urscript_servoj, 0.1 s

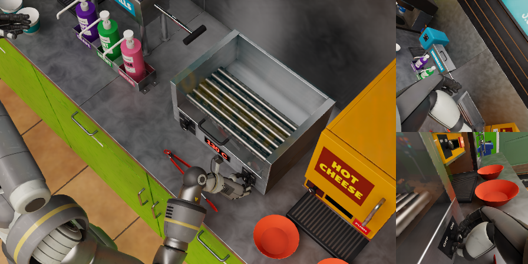R joints 32 37 -24 102 -3 -81 137, 652 -339 946, 79 13 -60, 0 -98 -21, 17, tips 12 25 104, 18 54 105, 4 54 105, -11 51 102, -23 52 92. L joints 141 55 -46 126 -86 104 -11, 346 146 1528, 65 -75 -9, -66 -63 41, 81, tips 13 10 103, 18 -89 104, 3 -89 105, -11 -90 102, -24 -88 86. Torso joints 260. Camera 70 -737 2446, 35 36 -87, 70 -71 -1
servoj([0.5581, 0.6460, -0.4161, 1.7804, -0.0456, -1.4191, 2.3991]) # right
rq_move(202) # right
set_thumb([0.012, 0.025, 0.104]) # right
set_index([0.018, 0.054, 0.105]) # right
set_middle([0.004, 0.054, 0.105]) # right
set_ring([-0.011, 0.051, 0.102]) # right
set_little([-0.023, 0.052, 0.092]) # right
servoj([2.4671, 0.9530, -0.8093, 2.2043, -1.5059, 1.8073, -0.1878]) # left
rq_move(0) # left
set_thumb([0.013, 0.010, 0.103]) # left
set_index([0.018, -0.089, 0.104]) # left
set_middle([0.003, -0.089, 0.105]) # left
set_ring([-0.011, -0.090, 0.102]) # left
set_little([-0.024, -0.088, 0.086]) # left
set_torso([0.260])

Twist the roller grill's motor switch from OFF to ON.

servoj([0.5355, 0.6541, -0.3332, 1.7792, 0.1142, -1.3785, 2.4131]) # right
rq_move(249) # right
set_thumb([0.016, 0.045, 0.096]) # right
set_index([0.017, 0.043, 0.101]) # right
set_middle([0.004, 0.049, 0.102]) # right
set_little([-0.023, 0.053, 0.092]) # right
servoj([2.4670, 0.9516, -0.8103, 2.2051, -1.5065, 1.8073, -0.1862]) # left
